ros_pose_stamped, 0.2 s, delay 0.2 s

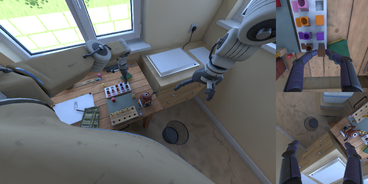R 390 -124 298, 0 0 -100, 0 100 0, 126, tips 0 -74 146, 0 74 147. L 508 315 71, 0 0 -100, 72 69 0, 15, tips 0 15 146, 0 -17 146. Base. Camera 84 27 669, 50 20 -84, 37 -93 0
right_pose: {position: {x: 0.3903, y: -0.1238, z: 0.2978}, orientation: {x: 0.000, y: -1.000, z: 0.001, w: 0.001}}
right_gripper: {position: 0.1261}
right_thumb: {thumb_x: 0.0000, thumb_y: -0.0744, thumb_z: 0.1461}
right_index: {index_x: 0.0000, index_y: 0.0736, index_z: 0.1467}
left_pose: {position: {x: 0.5080, y: 0.3154, z: 0.0706}, orientation: {x: -0.394, y: -0.919, z: -0.001, w: 0.001}}
left_gripper: {position: 0.0154}
left_thumb: {thumb_x: 0.0000, thumb_y: 0.0151, thumb_z: 0.1455}
left_index: {index_x: 0.0000, index_y: -0.0169, index_z: 0.1458}
base: {forward: 0.0000, left: 0.0000, turn_left: 0.000}

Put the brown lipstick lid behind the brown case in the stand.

right_pose: {position: {x: 0.3905, y: -0.1238, z: 0.2976}, orientation: {x: 0.000, y: -1.000, z: 0.001, w: 0.001}}
left_pose: {position: {x: 0.5083, y: 0.3152, z: 0.0670}, orientation: {x: -0.394, y: -0.919, z: -0.002, w: 0.000}}
left_gripper: {position: 0.0009}
left_thumb: {thumb_x: 0.0000, thumb_y: 0.0031, thumb_z: 0.1404}
left_index: {index_x: 0.0000, index_y: 0.0013, index_z: 0.1383}
